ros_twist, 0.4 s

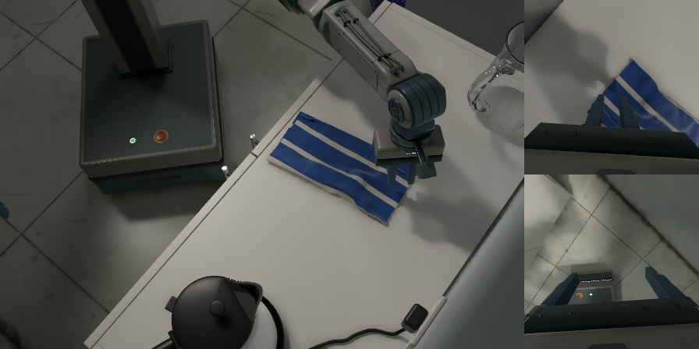R 600 -239 749, 0 0 -100, 0 -100 0, 110. L 680 623 845, 17 -3 -99, -6 -100 2, 24. Camera 1101 413 1839, -42 -4 -91, 10 99 -9

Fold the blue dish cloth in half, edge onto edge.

right_twist: {linear: {x: 0.000, y: 0.000, z: 0.000}, angular: {x: 0.00, y: 0.00, z: 0.00}}
right_gripper: {position: 0.110}
left_twist: {linear: {x: -0.032, y: 0.021, z: -0.009}, angular: {x: 0.02, y: 0.01, z: 1.18}}
left_gripper: {position: 0.024}
